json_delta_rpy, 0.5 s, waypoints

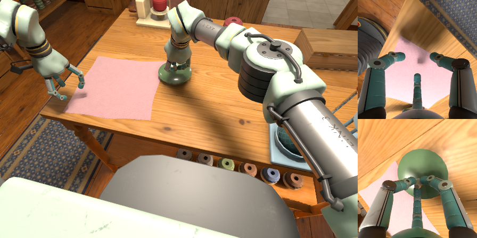R 651 169 854, 31 19 -93, -79 -50 -37, 14, tips 0 -13 146, 13 7 146, -15 8 146. L 441 503 861, 1 0 -100, 39 92 0, 60, tips 0 38 147, 33 -19 146, -33 -19 147. Camera 95 20 1333, 54 13 -83, 23 -97 0

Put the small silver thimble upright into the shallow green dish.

{"right": {"position": {"x": 1.4, "y": 0.8, "z": -25.2}, "rotation": {"roll": 0.1, "pitch": 0.2, "yaw": -0.4}, "grip": 0.00, "thumb": {"thumb_x": 0.0, "thumb_y": 4.4, "thumb_z": -1.8}, "index": {"index_x": -6.2, "index_y": -3.8, "index_z": -3.1}, "middle": {"middle_x": 5.2, "middle_y": -3.0, "middle_z": -2.1}}, "left": {"position": {"x": -0.5, "y": -0.1, "z": -0.1}, "thumb": {"thumb_x": 0.0, "thumb_y": 0.5, "thumb_z": -0.1}, "index": {"index_x": 0.8, "index_y": -0.6, "index_z": 0.0}, "middle": {"middle_x": -0.4, "middle_y": -0.1, "middle_z": 0.1}}}
